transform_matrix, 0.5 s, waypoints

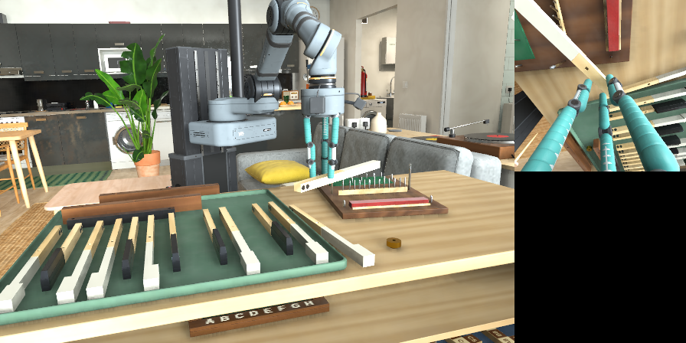R 597 -158 100, 0 0 -100, 100 -8 0, 34. Base. Camera 1138 -908 303, -70 68 -21, 70 71 -4
matrix: 0.077 0.997 0.001 0.597 0.997 -0.077 -0.001 -0.158 0.000 0.001 -1.000 0.100; gripper: 0.034
base: 0.000 0.000 0.000

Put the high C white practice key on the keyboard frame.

matrix: 0.075 0.997 0.002 0.597 0.997 -0.075 0.000 -0.158 0.000 0.002 -1.000 0.101; gripper: 0.031
base: -0.030 -0.051 0.000
